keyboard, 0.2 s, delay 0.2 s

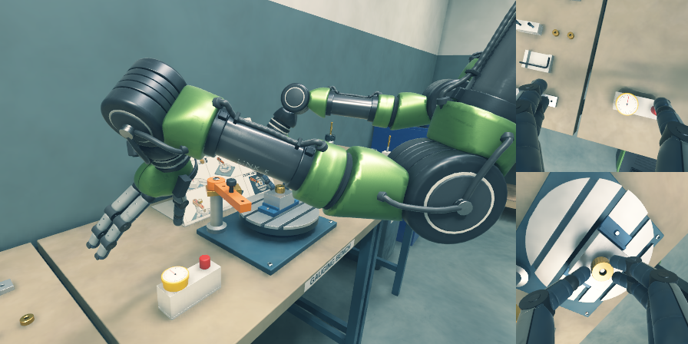R 71 289 784, 17 99 1, 98 -17 7, 24, tips 0 -23 144, 12 18 146, -12 19 147. L -177 246 429, -41 90 12, 54 13 83, 126, tips 0 75 145, 12 -74 147, -12 -74 147. Base. Camera 427, 1 31 95, 100 -3 0

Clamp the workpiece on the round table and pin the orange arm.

R> d1 f1 s1 q25 z10
